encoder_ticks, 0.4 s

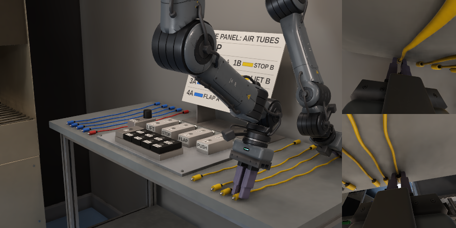R joints -4 -1 -59 65 2 -84 8, 136 2 16, -23 -27 -94, 76 -64 0, 14. L joints 39 20 -118 51 -16 -67 -13, 429 342 18, 52 61 -60, -76 65 0, 14. Torso joints 744. Base. Camera 172 -983 472, -20 95 -25, 98 21 -1
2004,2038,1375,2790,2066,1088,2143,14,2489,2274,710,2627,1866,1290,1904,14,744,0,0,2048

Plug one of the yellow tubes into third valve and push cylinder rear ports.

1965,2132,1345,2962,2082,1104,2157,0,2529,2380,785,2806,1790,1303,1903,0,743,0,0,2048
